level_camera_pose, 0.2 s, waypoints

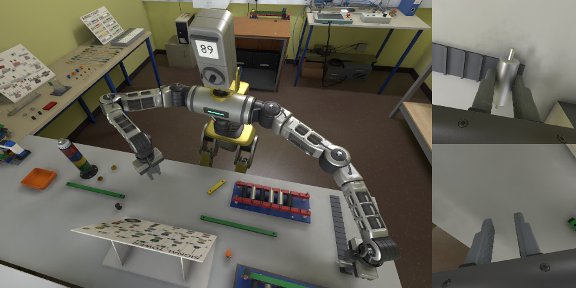R -296 737 491, 0 100 0, -72 0 -70, 28. L 452 857 163, 0 100 0, -21 0 -98, 23. Base. Camera 1665, -3 74 67, 100 4 0
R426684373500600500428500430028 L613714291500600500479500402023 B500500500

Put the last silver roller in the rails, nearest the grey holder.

L611707294500600500470500405000
